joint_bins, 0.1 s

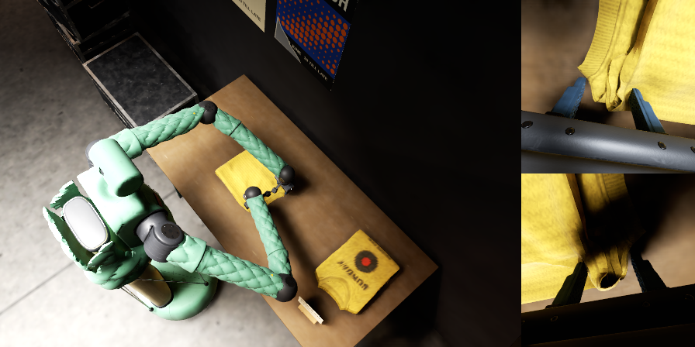R joints 50 51 -84 121 58 -75 74, 552 -165 17, 0 12 -99, -5 -99 -12, 62. L joints 76 3 -108 75 78 -75 -106, 752 -182 17, 0 11 -99, 5 99 11, 62. Torso joints 803. Base. Camera 95 -910 2184, 26 36 -90, 78 -62 -3

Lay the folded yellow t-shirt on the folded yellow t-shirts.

127 128 129 128 129 130 127 121 129 128 127 128 128 126 128 121 128 128 128 128
